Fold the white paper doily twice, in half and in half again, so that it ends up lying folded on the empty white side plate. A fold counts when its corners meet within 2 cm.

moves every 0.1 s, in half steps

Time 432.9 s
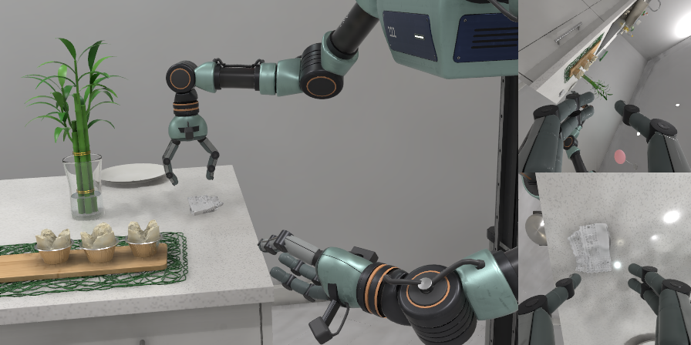C514 R457606659502600501402502481066t500458646i512541647m488541647e535545646 L504584468428500570458420457028t500523646i512477646m488478647e615544428

hold
R503496503
hold
hold
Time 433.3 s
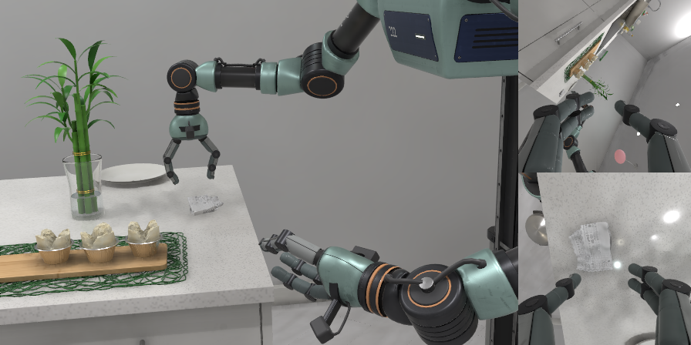C514 R458606660502600501402502481066t500458646i512541647m488541647e535545646 L504584468428500570458420457028t500523646i512477646m488478647e615544427

hold
hold
R513502500500490500500t500508500i500492500m500492500
R523506500500480500500t500503500i500498500m500498500
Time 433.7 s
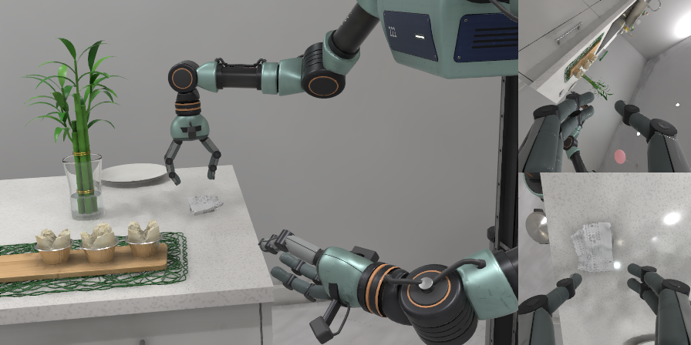C514 R459606660503600501403503476060t500461646i512538647m488538647e535545647 L504584468428500570458420457028t500523646i512477646m488478647e615544427

R528508500500474500500t500510499i500493499m500493499
R526508500500476500500t500505500i500494500m500494500
R516516500500486500500t500512500i500488500m500488500
R506524499t500512500i500488500m500488500
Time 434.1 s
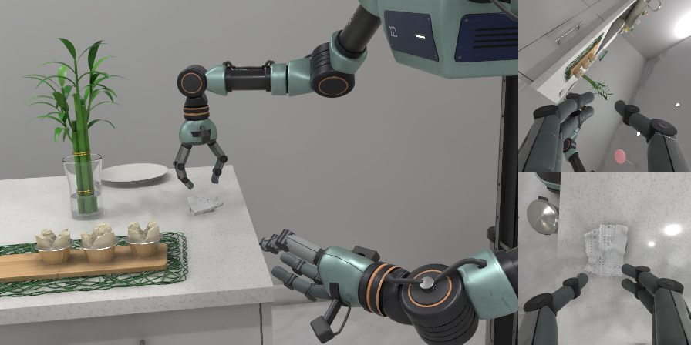C514 R463609660502600501407503463042t500470646i512530647m488530647e540545649 L504584468428500570458420457028t500523646i512477646m488478647e615544427

R500530500502498494500t500512500i500487500m500488500
R498532499503500490500t500505499i500495499m500496499
R501530498501500496500t500512496i500489497m500490497
R503526500499500504500t500501500i500499500m500499500
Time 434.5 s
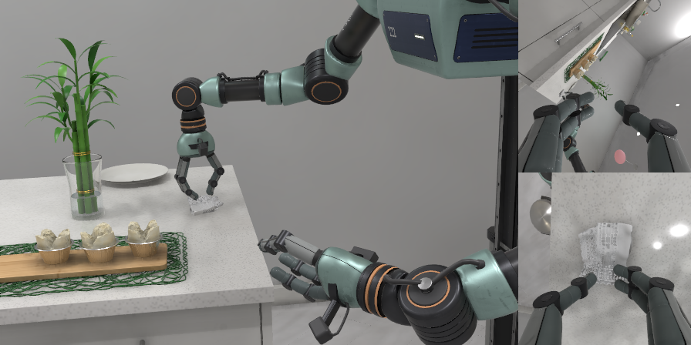C514 R463616660507600502407507463023t500480644i512520646m488521646e537548644 L504584468428500570458420457028t500523646i512477646m488478647e615544428

R507522501498500509500t500507498i500494498m500495499
R506518502496500512500t500497502i500501501m500500501
R504514501496500512500t500503500i500497500m500498500
R503512500496500512500t500508497i500493498m500493498
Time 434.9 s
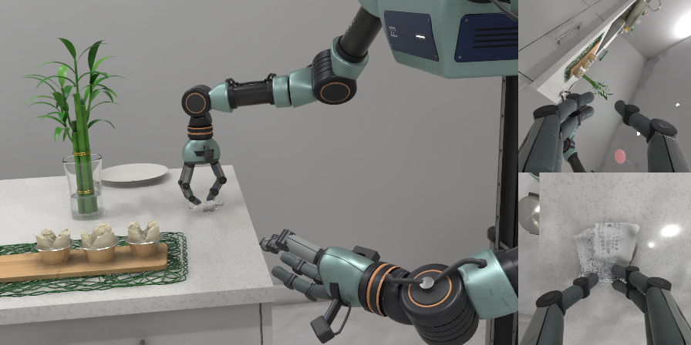C514 R463621660498600499407498463016t500484644i512517646m488518646e541549646 L504584468428500570458420457028t500523646i512477646m488478647e615544427

Rt500513495i500490497m500491497
R500500500t500508497i500493498m500494498
Rt500501501i500499501m500499501
Rt500496503m500502502
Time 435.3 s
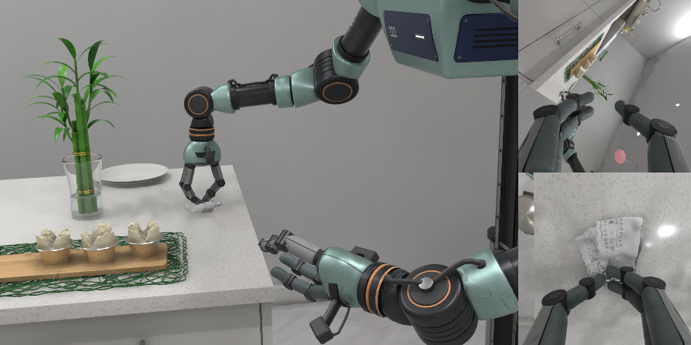C514 R463621660496600499407496463001t500492642i512510644m488512644e542549646 L504584468428500570458420457028t500523646i512477646m488478647e615544428

Rt500496503i500502502
Rt500497502
Rt500498501i500501501m500501501
R501500498t500498501
Ri500501501
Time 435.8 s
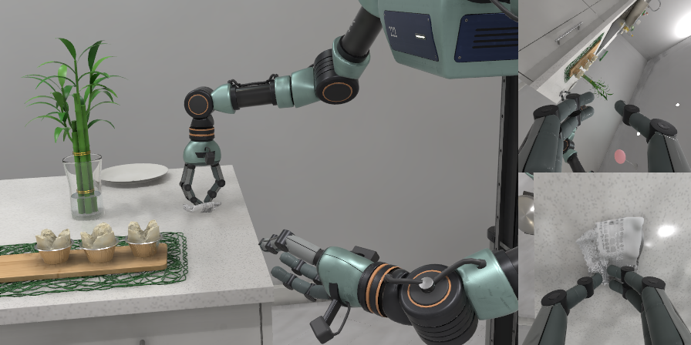C514 R463621660496600499407496463006t500489644i512511646m488513646e542549646 L504584468428500570458420457028t500523646i512477646m488478647e615544428

hold
Rt500499501
hold
Rt500498500i500502500m500501500
R503498500t500495501i500505501m500504501
Rt500491501i500509501m500507501
Rt500491501i500509501m500508501
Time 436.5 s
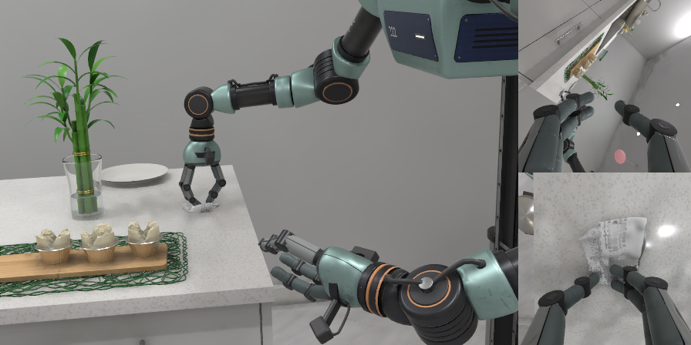C514 R463621660496600498407496463018t500482646i512517647m488517646e542549646 L504584468428500570458420457028t500523646i512477646m488478647e615544428

Rt500492500i500508500
Rt500496500i500506500
hold
Ri500501500
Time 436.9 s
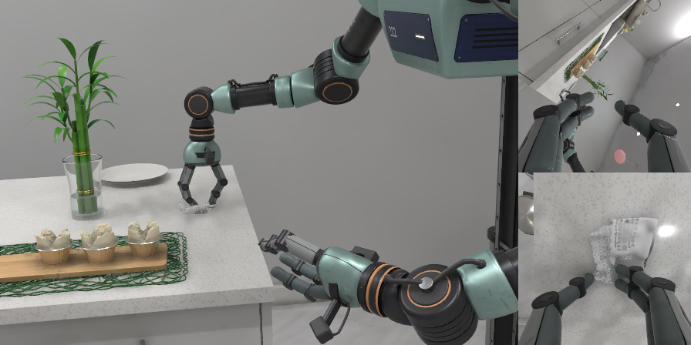C514 R463621660496600498407496463028t500477646i512523647m488522647e542549646 L504584468428500570458420457028t500523646i512477646m488478647e615544428

Ri500499500
hold
R506498499t500501500
R512498502i500499500
R520498504
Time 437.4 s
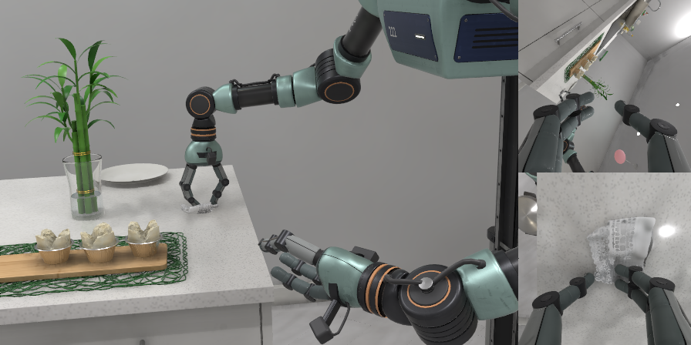C514 R464621660496600499407496463027t500477646i512522647m488522647e543549647 L504584468428500570458420457028t500523646i512477646m488478647e615544428

R527498504
R536498503
R540498504
R543500507
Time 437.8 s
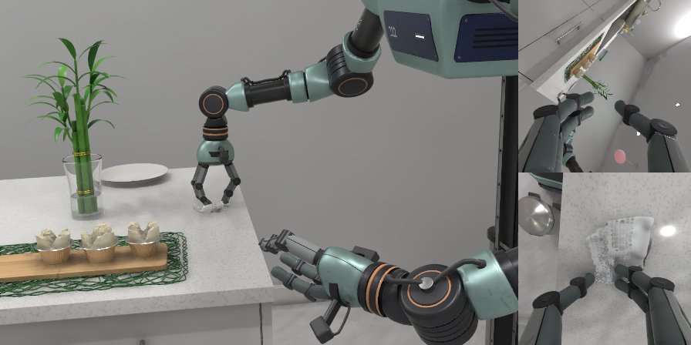C514 R472621661496600499407496463027t500478646i512522647m488522647e550546652 L504584468428500570458420457028t500523646i512477646m488478647e615544427

R541498507
R539498506
R530498504
R523498503
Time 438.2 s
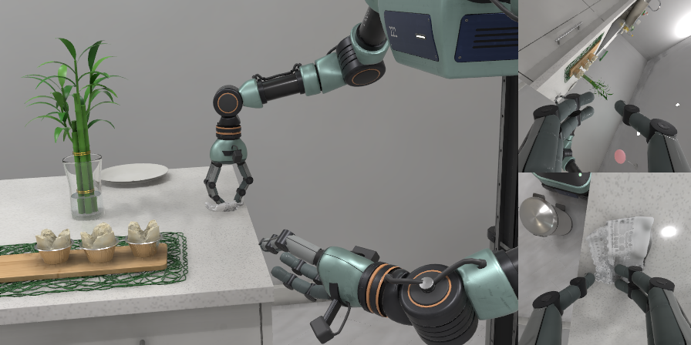C514 R479621662496600499407496463027t500478646i512522647m488522647e557541657 L504584468428500570458420457028t500523646i512477646m488478647e615544428

R517498501
R510500500
hold
R503498500
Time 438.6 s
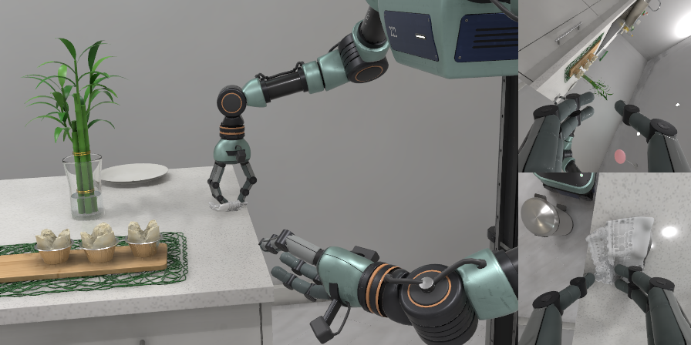C514 R480621662496600499407496462027t500478646i512522647m488522647e558540659 L504584468428500570458420457028t500523646i512477646m488478647e615544428

hold
hold
R503488500
R503474500
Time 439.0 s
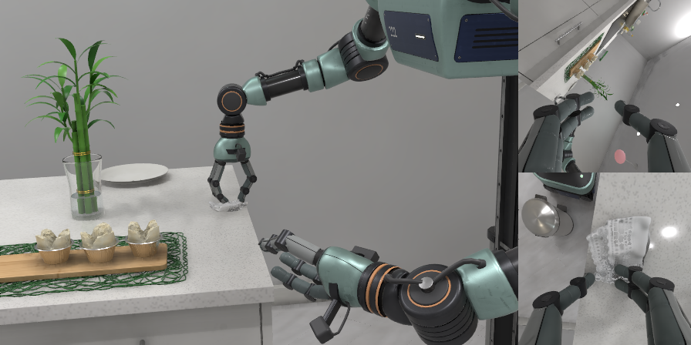C514 R481620662496600498407496463027t500478646i512522647m488522647e559539659 L504584468428500570458420457028t500523646i512477646m488478647e615544428

R503454500
R498442496t500498500i500502500m500502500
R490450477
R481470459499498502500t500497500i500502500
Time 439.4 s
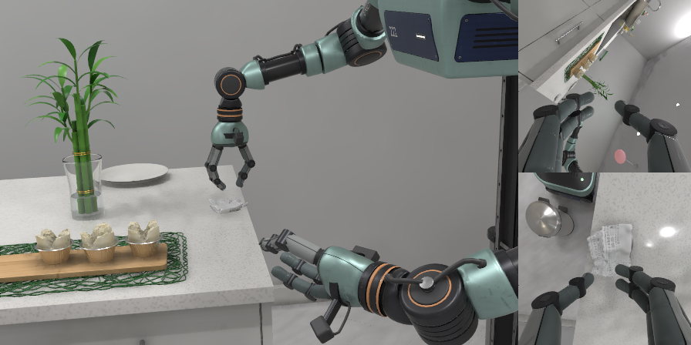C514 R479610659496600499407496462030t500476646i512523647m488523647e558531664 L504584468428500570458420457028t500523646i512477646m488478647e615544428

R485486467500486500500
R496494486500472500500i500501500m500501500
R501498498500464500500
R503498503500464500500i500501500
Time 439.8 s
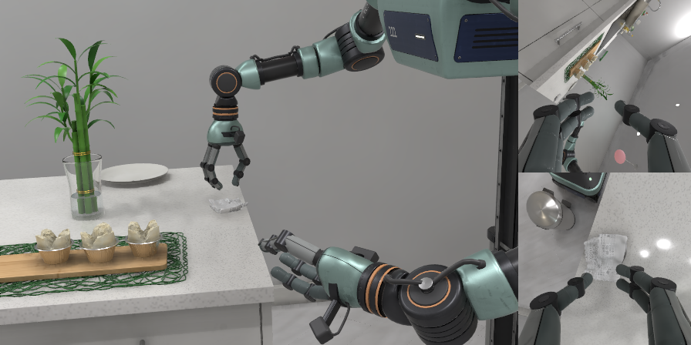C514 R477609656497600498417496444032t500475646i512524647m488524647e557534663 L504584468428500570458420457028t500523646i512477646m488478647e615544428

R503498500500464500500
R501498498503464500500t500499500i500501500m500501500
R501498498503464500500
R501498498500464500500i500501500
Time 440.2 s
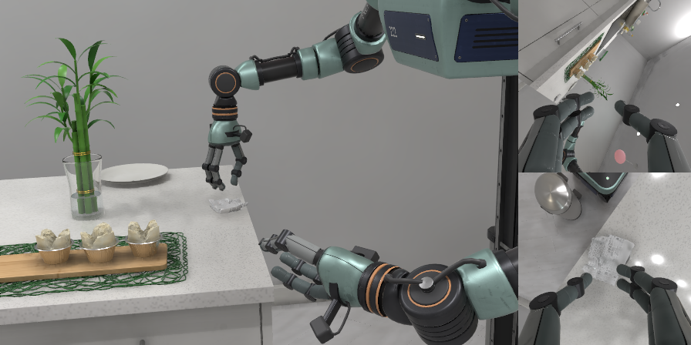C514 R478609656498600498435497424034t500474646i512525647m488525647e557535662 L504584468428500570458420457028t500523646i512477646m488478647e615544428

R502498501500464500500
R502498501500464500500t500499500m500501500
R503498500500464500500
R501498498503464500500i500501500
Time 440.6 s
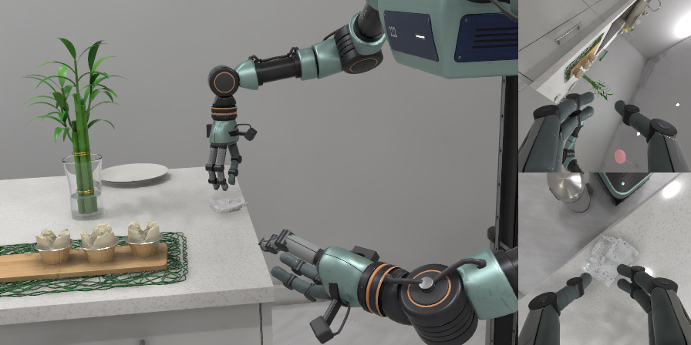C514 R478609656498600497458497410035t500473646i512526647m488526647e556535662 L504584468428500570458420457028t500523646i512477646m488478647e615544428

R501498498503464500500
R501498498500464500500t500499500m500501500
R503498500500464500500
R503498500502464501500i500501500
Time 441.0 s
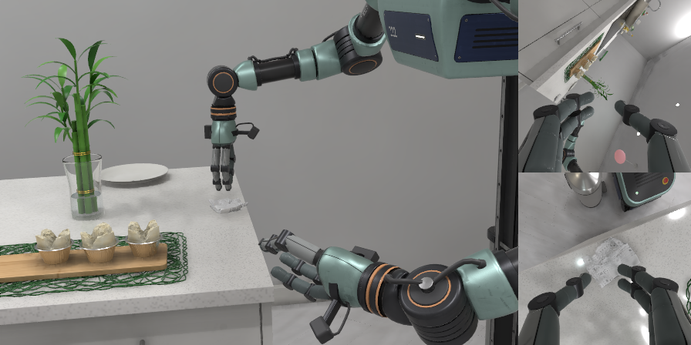C514 R478609656499600498484498401037t500472646i512526647m488527647e556536661 L504584468428500570458420457028t500523646i512477646m488478647e615544428

R502498501502464501500
R502498501501466498500
R501498498501478498500
R501498498
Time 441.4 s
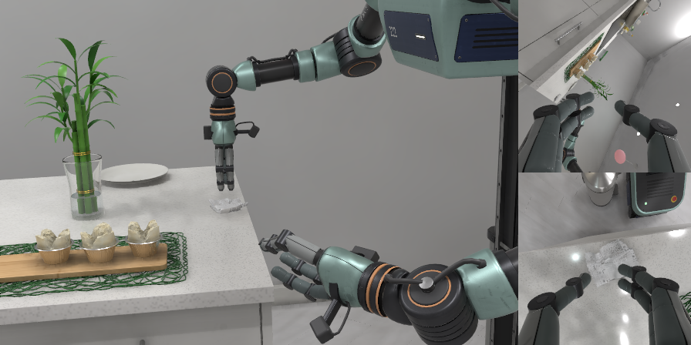C514 R477609656500600499504499400037t500472646i512527647m488527647e555537661 L504584468428500570458420457028t500523646i512477646m488478647e615544428

hold
hold
R503502493499484502500t500499500i500501500m500502500
R504506485499468502500t500498500i500502500
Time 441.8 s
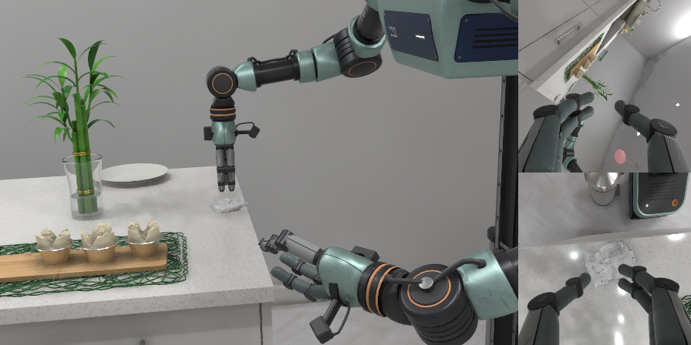C514 R478610655500600498512498401038t500472646i512527647m488527647e556537660 L504584468428500570458420457028t500523646i512477646m488478647e615544428

R505508481500462500500
R504508483498466499500
R503516490494478498500
R503526497488492496500
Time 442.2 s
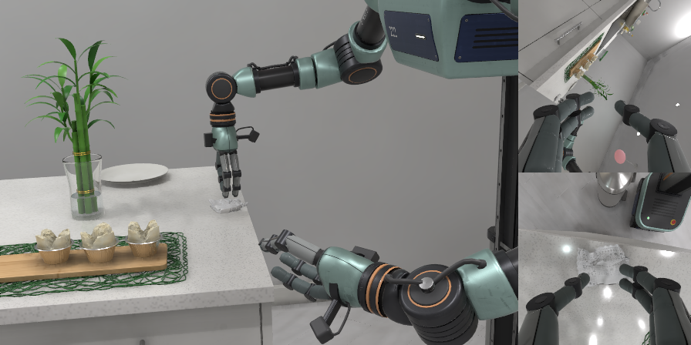C514 R478613652502600495531495405041t500470646i512529647m488529647e555540658 L504584468428500570458420457028t500523646i512477646m488478647e615544428

R500530500487498497500
R500528500491500498500
R502524501500500500500
R503520500507500503500
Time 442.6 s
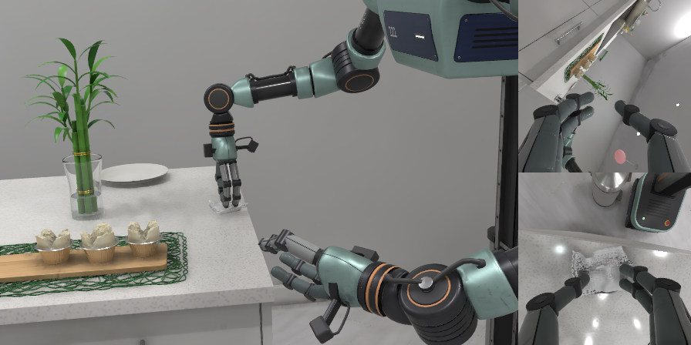C514 R478619653503600491532490406041t500470646i512529647m488529647e554544654 L504584468428500570458420457028t500523646i512477646m488478647e615544428

R504514498512500504500
R503510497512502504500
hold
R503504500t500499500m500501500
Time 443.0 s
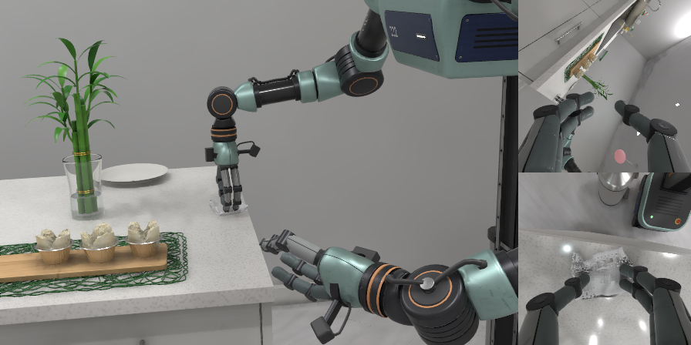C514 R478621652501600497531497405041t500470646i512529647m488528647e555546653 L504584467428500570458420457028t500523646i512477646m488478647e615544428

R506504502502502501500i500501500
R509502502500506500500m500502499
R515502504501512498500
R519502505500518500500i500502500
